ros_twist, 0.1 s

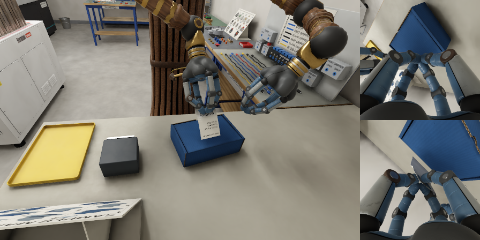R 731 41 191, 62 16 -77, -25 97 0, 5, tips 0 -14 176, 16 1 177, 0 10 174, -11 -1 174. L 729 192 189, -7 -53 -85, -26 83 -50, 6, tips 0 15 176, 11 3 175, 5 -11 176, -5 1 175. Base. Camera 1204 -123 549, -76 12 -64, 10 99 6

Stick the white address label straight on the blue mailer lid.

right_twist: {linear: {x: -0.005, y: -0.012, z: -0.074}, angular: {x: 0.00, y: 0.00, z: 0.04}}
right_gripper: {position: 0.000}
right_thumb: {thumb_x: 0.000, thumb_y: 0.000, thumb_z: 0.000}
right_index: {index_x: 0.000, index_y: 0.000, index_z: 0.000}
right_middle: {middle_x: 0.000, middle_y: 0.000, middle_z: 0.000}
right_ring: {ring_x: 0.000, ring_y: 0.000, ring_z: 0.000}
left_twist: {linear: {x: 0.012, y: -0.025, z: -0.015}, angular: {x: 0.00, y: 0.00, z: 0.00}}
left_gripper: {position: 0.003}
left_thumb: {thumb_x: 0.000, thumb_y: 0.042, thumb_z: 0.019}
left_index: {index_x: 0.061, index_y: -0.002, index_z: 0.035}
left_middle: {middle_x: 0.000, middle_y: -0.062, middle_z: 0.035}
left_ring: {ring_x: -0.059, ring_y: -0.005, ring_z: 0.039}
cmd_vel: {linear: {x: 0.000, y: 0.000}, angular: {z: 0.00}}
